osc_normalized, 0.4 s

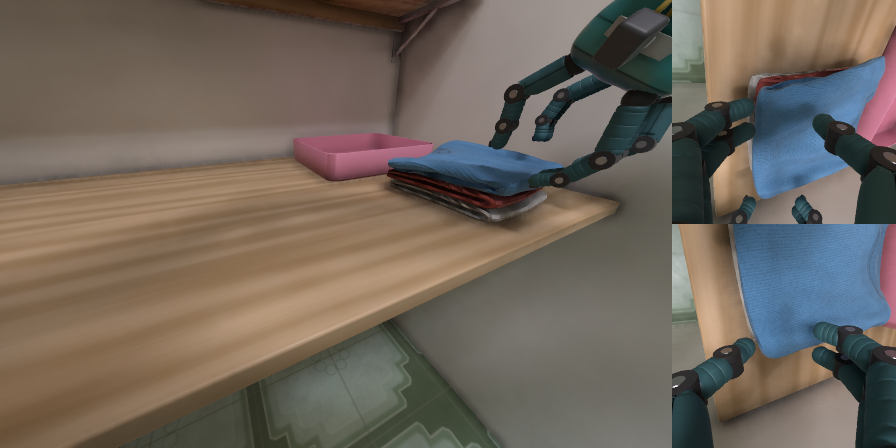R 553 -323 895, 37 34 -86, 74 45 50, 48, tips 0 -33 146, 12 32 147, -12 32 146. L 478 -213 895, 46 21 -86, 70 52 50, 48, tips 0 33 145, 12 -32 146, -12 -32 147. Base. Head 2 28. Camera 189 3 952, 88 3 -47, 3 -100 0

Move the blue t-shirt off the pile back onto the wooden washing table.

[0.000, 0.009, -0.097, 0.000, 0.000, 0.000, 0.24, 0.000, 0.000, 0.000, 0.000, 0.000, 0.000, 0.000, 0.000, 0.000, 0.000, 0.008, -0.106, 0.000, 0.000, 0.000, 0.23, 0.000, 0.000, 0.000, 0.000, 0.000, 0.000, 0.000, 0.000, 0.000, 0.000, 0.000, 0.000, 0.000, 0.000]
